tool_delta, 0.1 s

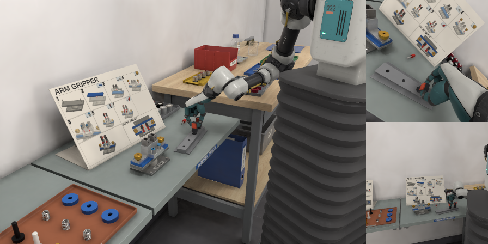R 40 527 1167, 0 100 0, -92 0 39, 7, tips 15 30 124, 15 61 125, 6 44 69, -10 40 60, -21 40 55. Base. Camera 591, 0 41 91, 100 1 0

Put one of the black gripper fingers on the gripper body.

R500500499500500500493t502514496i503485495m500500497r500500498l500501498 B500500500
